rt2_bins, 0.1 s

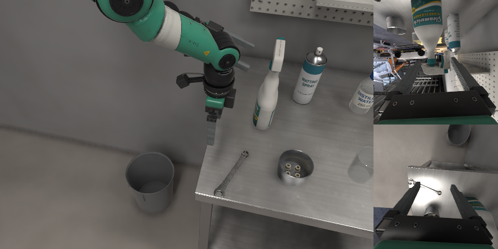R 336 2 132, 0 0 -100, 0 100 0, 80. L 381 199 218, 94 -1 -35, 1 100 0, 80. Base. Camera 407 -519 784, -17 61 -77, 97 26 -1

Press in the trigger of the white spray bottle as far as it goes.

0 128 128 128 128 128 128 0 127 129 128 129 127 128 0 128 128 128
